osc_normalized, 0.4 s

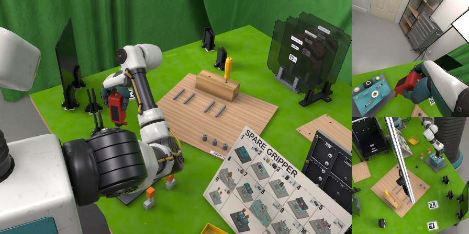R 528 -314 290, -1 1 -100, 63 77 0, 35, tips 15 20 124, 20 70 125, 4 70 125, -12 65 121, -28 67 109. Base. Camera -435 -99 1088, 69 -31 -66, -38 -92 3

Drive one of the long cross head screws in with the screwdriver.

[-0.005, 0.015, -0.022, 0.000, 0.000, 0.000, 0.58, 0.000, 0.000, 0.000, 0.000, 0.000, 0.000, 0.000, 0.000, 0.000, 0.000, 0.000, 0.000, 0.000, 0.000, 0.000, 0.000, 0.000, 0.000]
